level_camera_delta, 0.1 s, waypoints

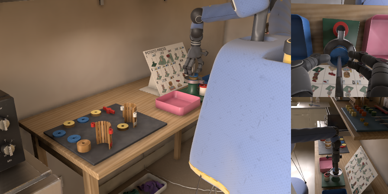R 300 511 1655, 0 100 0, -70 0 -71, 46, tips 0 -36 159, 15 32 161, -15 33 161. Base. Camera 645, 0 37 93, 100 0 0

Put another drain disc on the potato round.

R500501500500500500502t500499503i500501500m500502500 B500500500
